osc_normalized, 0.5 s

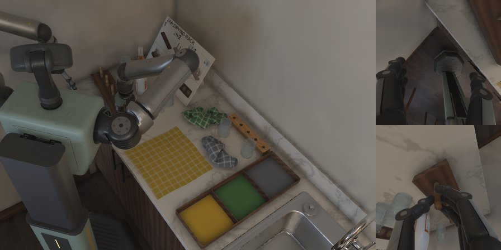R 458 -88 995, 25 14 -96, -34 94 5, 10, tips 0 -16 144, 23 1 146, 0 11 147, -23 5 146. L 432 221 1094, 0 0 -100, 0 -100 0, 126, tips 0 76 145, 23 -74 147, 0 -74 147, -23 -74 147. Base. Camera -668 -554 2320, 64 9 -76, 22 -97 8

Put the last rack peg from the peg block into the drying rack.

[0.000, 0.001, 0.033, 0.000, 0.000, 0.000, 0.76, 0.000, -0.035, 0.005, 0.000, 0.021, 0.000, 0.000, 0.044, 0.009, 0.000, 0.021, 0.000, 0.000, 0.000, 0.000, 0.000, 0.000, 0.000, -1.00, 0.000, 0.000, 0.000, 0.000, 0.000, 0.000, 0.000, 0.000, 0.000, 0.000, 0.000, 0.000, 0.000, 0.000, 0.000]
